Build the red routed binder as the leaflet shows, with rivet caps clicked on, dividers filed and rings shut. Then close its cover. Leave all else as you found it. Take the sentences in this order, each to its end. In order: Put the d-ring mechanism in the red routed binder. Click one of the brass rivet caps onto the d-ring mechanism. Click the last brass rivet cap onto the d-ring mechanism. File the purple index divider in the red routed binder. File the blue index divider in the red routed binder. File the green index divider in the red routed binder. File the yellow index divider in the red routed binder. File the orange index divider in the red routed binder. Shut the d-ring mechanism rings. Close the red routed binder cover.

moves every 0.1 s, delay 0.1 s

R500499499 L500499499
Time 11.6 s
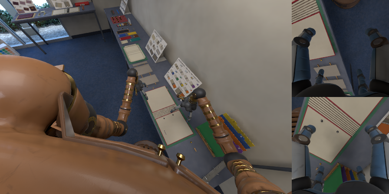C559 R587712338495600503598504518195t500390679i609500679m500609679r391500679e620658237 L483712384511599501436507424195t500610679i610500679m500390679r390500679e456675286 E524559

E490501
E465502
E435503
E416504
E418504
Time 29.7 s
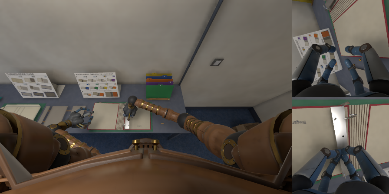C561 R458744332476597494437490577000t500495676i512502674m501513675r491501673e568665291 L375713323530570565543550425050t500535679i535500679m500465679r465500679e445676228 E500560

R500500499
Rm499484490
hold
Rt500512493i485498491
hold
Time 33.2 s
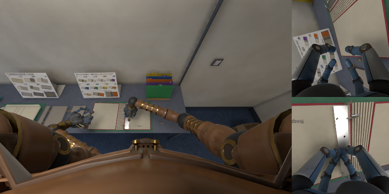C561 R459748332476597493437490577008t500490677i515501674m499518676r486501674e568665292 L375713323530570565543550425050t500535679i535500679m500465679r465500679e445676228 E500560

Rm501507502r491499504
Rt500495501m501500502r496499503
hold
R501495499t500497500i502500501m500500501r497500501
R501487499m500501500
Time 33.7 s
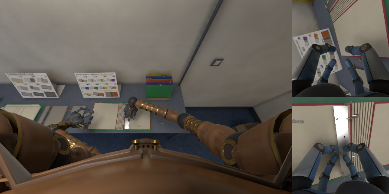C561 R459748332476597493437490577030t500476679i524501678m500526679r476500678e569665292 L375713323530570565543550425050t500535679i535500679m500465679r465500679e445676228 E500560

R500477500t500495500i505499501m500504500r495500500
R500467500
R500462499e503494511
R500461498i502500500
R500470498t500495500i505500500m500505500r495500500
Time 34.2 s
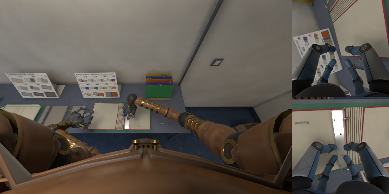C561 R458732333476597494437489577039t500470679i529500679m500529679r471500679e571663295 L375713323530570565543550425050t500535679i535500679m500465679r465500679e445676228 E500560

R500486499t500494500i506500500m500507500r494500500
Rm500506500
hold
hold
hold
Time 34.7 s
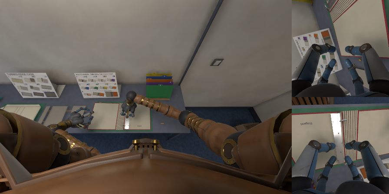C561 R458727333476597493437490577052t500464679i535500679m500536679r465500679e571662296 L375713323530570565543550425050t500535679i535500679m500465679r465500679e445676228 E500560

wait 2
Rt500496501i506500502m500504501r494500502
R501499499t500478506i530500507m500521505r475500506
Rt500453506i562500504m500548505r426500500
Rt500441501i587500488m500561501r403500482
Rt500448495i574500480m500555495r418500475
Rt500469493
Ri519500488r482500487
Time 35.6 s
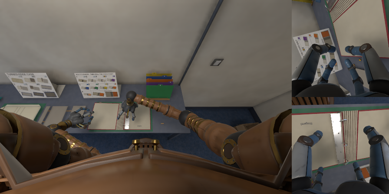C561 R458727333476597493437490577183t500398682i626500672m500601682r366500667e571662296 L375713323530570565543550425050t500535679i535500679m500465679r465500679e445676228 E500560

Rt500495498i513500490r492500494
Ri512500490
Rt500499500
R507500500500503499500t500509500m500495499
R518501503500508498500t500513500m500489499
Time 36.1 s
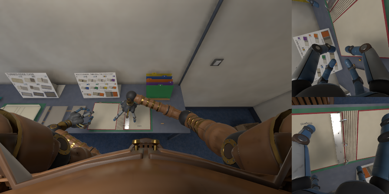C561 R459727333476597493437490577195t500390679i645500658m500609679r354500657e571663295 L375713323530570565543550425050t500535679i535500679m500465679r465500679e445676228 E500560

R525503505500511498500t500512500m500489500
R528504506499513498500t500509500m500488500e513507484
R528504506499513498500t500506500m500488500e512506485
R527503507499513498500t500505500m500488500
R526504506498513497500t500505500m500488500
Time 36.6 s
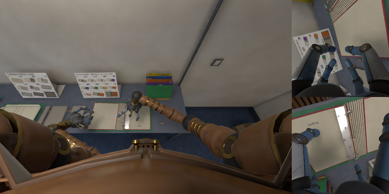C561 R472729336478598497456493590164t500407679i646500657m500591679r354500657e578667285 L375713323530570565543550425050t500535679i535500679m500465679r465500679e445676229 E500560

R527505507499513497500t500506500m500488500
R527505506499513497500t500507500m500488500
R527504507499513497500t500508500m500488500e507503489
R527503506499512497500t500509500m500488500
R528503507499512497500t500509500m500488500
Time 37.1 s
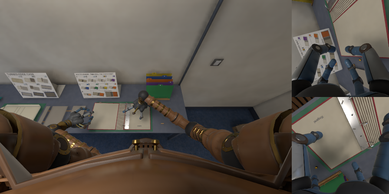C561 R487731341482598500480497598137t500417679i646500657m500573679r354500657e582670276 L375713323530570565543550425050t500535679i535500679m500465679r465500679e445676229 E500560

R527504506499513497500t500508500m500488500
R526503506499513497500t500508500m500488500
R525502506499513497500t500508500m500488500
R526502506499513497500t500511500m500488500
R526502506498513497500t500512500m500488500e504500494
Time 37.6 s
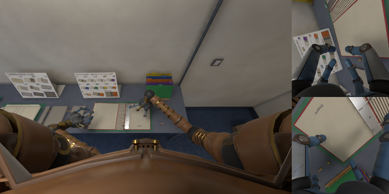C561 R501733345487599502505499600106t500430679i646500657m500556679r354500657e583671269 L375713323530570565543550425050t500535679i535500679m500465679r465500679e445676229 E500560

R525501506499513497500t500512500m500488495e504500496
R525502506499513497500t500512500m500488490
R524502506499513497500t500512500m500489488
R523503506499513497500t500513498m500488489
R523504506499513497500t500513493m500489493
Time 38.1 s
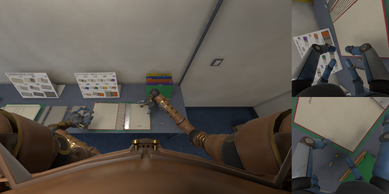C561 R515734349492600502530501595069t500449679i646500657m500537668r354500657e584672265 L375713323530570565543550425050t500535679i535500679m500465679r465500679e445676229 E500560

R523506505499514497500t500512489m500489496
R523509505498515496500t500510487
R519512505498515496500t500511490m500494499
R514516504499514497500t500510495m500495500
R510520503500510498500
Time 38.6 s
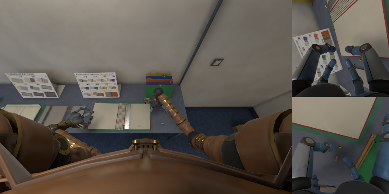C561 R526740352498600500556501583037t500468664i646500657m500524663r354500657e581673263 L375713323530570565543550425050t500535679i535500679m500465679r465500679e445676229 E500560

R505522501t500505499e499500502
R501517499t500504500
R501507499t500504500
Rt500501499m500499499
Rt500504497i497500503m500495496r503500503
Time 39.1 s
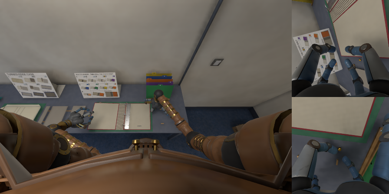C561 R528748353500600500561501579026t500476663i646500657m500522663r354500657e580673263 L375713323530570565543550425050t500535679i535500679m500465679r465500679e445676229 E500560

Rt500502500i500501500m500501500r501500500
R500503498m500501501
R498510497i501500499r499500499
R498513496r495500496
R500512497r495500496
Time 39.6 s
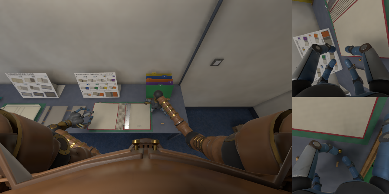C561 R527752352500600500561501579024t500478663i646500657m500521663r357500660e579673262 L375713323530570565543550425050t500535679i535500679m500465679r465500679e445676229 E500560

R501508499
R501505499
R501503499
hold
hold
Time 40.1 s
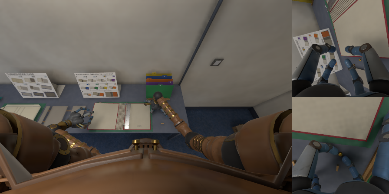C561 R527755352500600500561500579024t500478663i646500657m500521663r355500659e579674262 L375713323530570565543550425050t500535679i535500679m500465679r465500679e445676229 E500560

Rt500503500m500497500
Rt500505500m500495500
Rt500505500m500495500
Rt500505500m500495500
Rt500505500m500495500
Rt500505500m500495500
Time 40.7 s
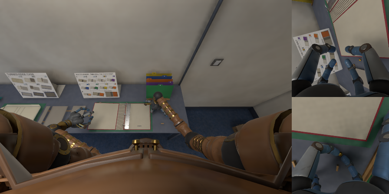C561 R527755352500600500561500579011t500485663i646500657m500515663r355500659e579674262 L375713323530570565543550425050t500535679i535500679m500465679r465500679e445676229 E500560

Rt500505500m500494500
Rt500501499m500498498
Rt500502497i496500503m500495496r501500501
Rt500503496i493500506m500494494r505500504
Rt500504497i492500506m500495496r508500507
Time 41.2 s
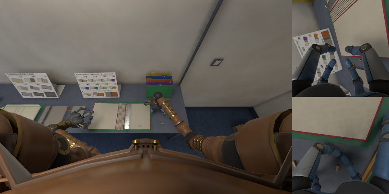C561 R527755352500600500561500579006t500487663i643500660m500513663r357500660e579674262 L375713323530570565543550425050t500535679i535500679m500465679r465500679e445676229 E500560

Rt500504498i492500506m500495497r509500507
Ri492500506r508500506
Ri492500505r506500504
Ri492500505r506500504
Ri492500505r506500504
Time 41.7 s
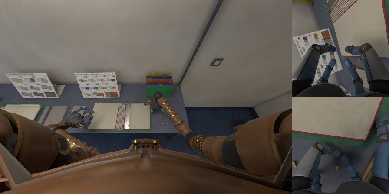C561 R527755352499600500561500579006t500487663i632500668m500513663r368500669e579674262 L375713323530570565543550425050t500535679i535500679m500465679r465500679e445676229 E500560

R501497499
R501494499i493500504r505500503
R500490498i493500504
R497485498500501499500i494500503m500494496r502500501
R485476497499505499500r502500501e499498511
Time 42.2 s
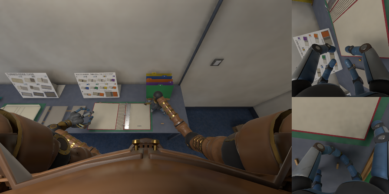C561 R527750352500600500561500579006t500487663i623500673m500513663r374500672e578674262 L375713323530570565543550425050t500535679i535500679m500465679r465500679e445676229 E500560

R472470496499508499500e505494525
R463473496499509498500r503500501e509489536
R458480496500509499500e507487541
R455487495500508501500r503500501e499488537
R453493495501508502500e488491529
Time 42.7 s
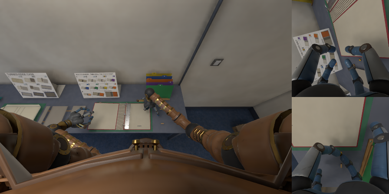C561 R506738350502600499573499568006t500487663i621500674m500513663r377500674e580668279 L375713323530570565543550425050t500535679i535500679m500465679r465500679e445676228 E500560

R452497494501508502500e479494522
R452500494501508502500e474495519
R452501495501508502500e473494520
R453500495501508502500e472492521
R453499495500508501500e470491521
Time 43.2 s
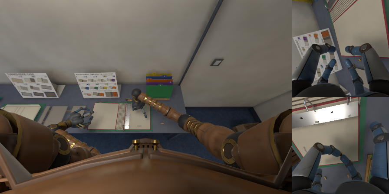C561 R479738348501600500583499555006t500487663i621500674m500513663r378500674e566664292 L375713323530570565543550425050t500535679i535500679m500465679r465500679e445676228 E500560

R453499496500509501500e467489521
R453500496501510502500e466487519
R456505497501510502500
R464513496501509502500
R481520497501506502500
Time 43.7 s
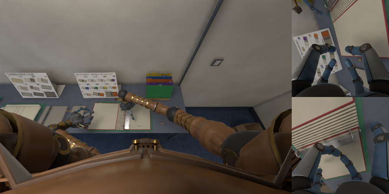C561 R454740346501600499592499539006t500488663i621500674m500513663r378500674e547658302 L375713323530570565543550425050t500535679i535500679m500465679r465500679e445676228 E500560

R495522498
R501518500
R503513500
R502506500
hold
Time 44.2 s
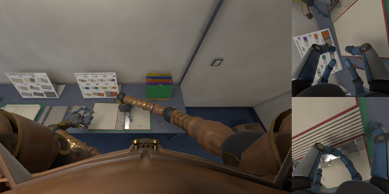C561 R452749346500600500593500537006t500488663i621500674m500513663r378500674e544658300 L375713323530570565543550425050t500535679i535500679m500465679r465500679e445676228 E500560

hold
hold
hold
R501500500
R501502501
R500502500
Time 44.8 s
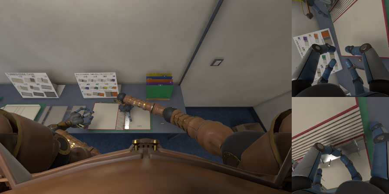C561 R452749346500600500593500537006t500488663i621500674m500513663r378500674e544658301 L375713323530570565543550425050t500535679i535500679m500465679r465500679e445676228 E500560

R500501499
R501501499
R502502499
R501502499
R501502499
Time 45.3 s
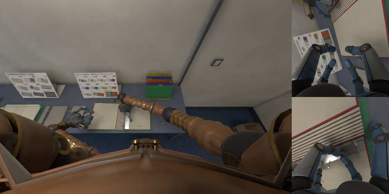C561 R452751346500600500593500537006t500488663i621500674m500513663r378500674e544658300 L375713323530570565543550425050t500535679i535500679m500465679r465500679e445676228 E500560

R501502499
R501502499
R501501500
R501502499
R501503499
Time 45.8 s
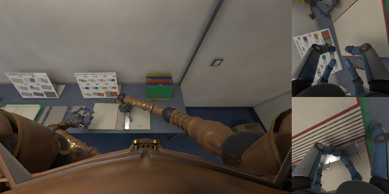C561 R452752347500600500593500537006t500488663i621500674m500513663r378500674e543658300 L375713323530570565543550425050t500535679i535500679m500465679r465500679e445676228 E500560

R501504499
R501505499
R501505499
R501506499
R501507499
R501499499
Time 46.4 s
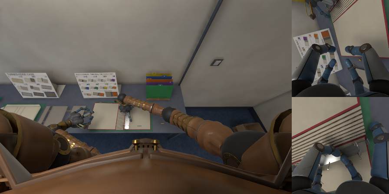C561 R452753347500600500593500537007t500488662i621500674m500514662r378500674e542658301 L375713323530570565543550425050t500535679i535500679m500465679r465500679e445676229 E500560

hold
hold
hold
hold
hold
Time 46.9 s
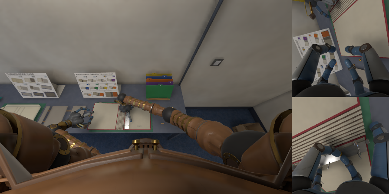C561 R452752346500600500593500537006t500488663i621500674m500514663r378500674e543658300 L375713323530570565543550425050t500535679i535500679m500465679r465500679e445676228 E500560

Lt500499500
Lt500488500i499499502m500501502r501499502
Lt500468497i497498506m500502506r503498506
Lt500447486i497496508m499503508r503497508
Lt500449480i499496508m499501508r501497508
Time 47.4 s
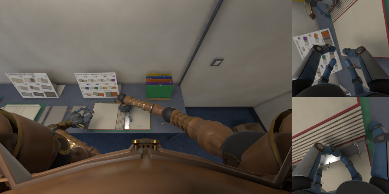C561 R452752347500600500593500537006t500488663i621500674m500514663r378500674e543658300 L375713323530570565543550425021t500505677i534498685m500465685r466498685e445676228 E500560

Li497497504m499503505r503498504
Lt500485490i499498502m500499502r501499502
Li497499500m500503500r503500500
Lt500502502i495501495m500509494r505501495
Lt500511508i493503479m500509479r507502480
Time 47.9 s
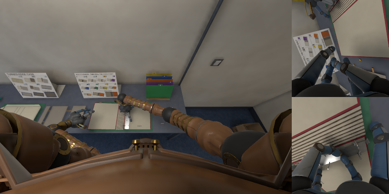C561 R452752347500600500593500537006t500488663i621500674m500514663r378500674e543658300 L375713323530570565543550425000t500473662i531495689m499466689r469497689e445676228 E500560

Lt500516511i494504458m501504457r502503458
Lt500521514i507504450m501496449r495503450
Lt500518512i510503467m501500461r489502466
Lt500513508i511501486m500501475
Lt500508504i506500497m500496494r494500497
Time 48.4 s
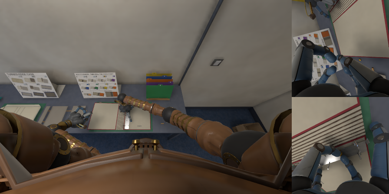C561 R452752347500600500593500537006t500488663i621500674m500514663r378500674e543658300 L375713323530570565543550425006t500495676i530500636m500469636r469500636e445676228 E500560

Li504500496m500497496r497500496
Rt500502498m500495497 L500500499500502501500
Rt500501499m500499499 L497502501499508504500
R501499500t500499500m500501500 L493505503498513507500
Rt500498500m500502500 L492506504498515508500
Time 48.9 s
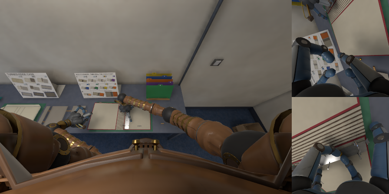C561 R452752347500600500593500537007t500488663i621500674m500514663r378500674e543658300 L373715324533573560532552421015t500500679i534500632m500466632r466500632e442676233 E500560

Rt500497500m500503500 L494505503498514508500
Rt500497500m500503500e495502495 L497502501498508505500
Rt500494500i509500495m500506500r491500495e493505489
Rt500493500i517500490m500506500r484500490e492506488
R501499498i519500488r481500488e491505489 L502499498500500500500
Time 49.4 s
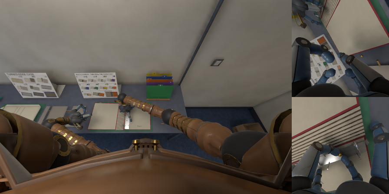C561 R453752347500600500593501537019t500481663i628500670m500519663r371500670e542660296 L372717324535576554517552416015t500500679i534500632m500466632r466500632e438677237 E500560

Ri515500489r486500490e491504489
Ri509500493r491500493e491504490
Ri506500495r495500496e492504490
Rr496500497e492503490
Re491503490
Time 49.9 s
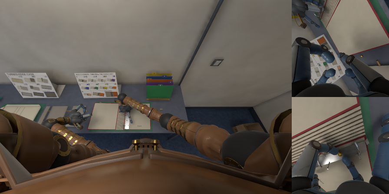C561 R453752347499600499593501537024t500478663i645500659m500522663r355500658e538663289 L372717324535576554517552416015t500500679i534500632m500466632r466500632e438677237 E500560

Ri501500499e491503491
R501498499e492502493 L500500499500501501500
R501493499e495501496 L497503500499507504500
R501485499r498500498 L494506502498513507500
R501471499 L492506504498516508500
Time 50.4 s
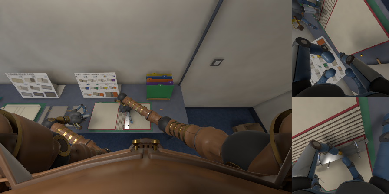C561 R453749347499600500593501537024t500478663i646500658m500522663r355500659e536665285 L370719325536579550506551414015t500500679i534500632m500466632r466500632e436677241 E500560

R504461498 L492506504498516508500
R517464495504504503500 L493506503498515508500
R532472492507508506500 L494505503498515509500
R542480490508509507500 L495504502497515509500
R547485490509509507500 L494505502497514509500
